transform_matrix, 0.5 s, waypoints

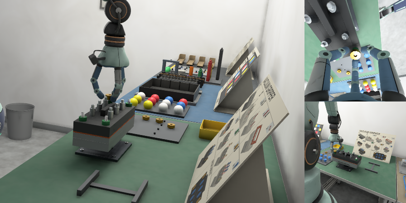R 381 74 134, 0 0 -100, -51 86 1, 34, tips 0 -25 147, 22 12 147, -22 12 146. Base. Camera 529 -1017 401, -2 97 -24, 99 4 10
matrix: -0.861 -0.508 -0.005 0.381 -0.508 0.861 0.003 0.074 0.002 0.005 -1.000 0.134; gripper: 0.034; thumb: 0.000 -0.025 0.147; index: 0.022 0.012 0.147; middle: -0.022 0.012 0.146
base: 0.000 0.000 0.000

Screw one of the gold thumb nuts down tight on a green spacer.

matrix: -0.032 -0.999 -0.007 0.380 -0.999 0.032 -0.001 0.074 0.001 0.007 -1.000 0.134; gripper: 0.010; thumb: 0.000 -0.018 0.147; index: 0.014 0.008 0.147; middle: -0.016 0.009 0.146
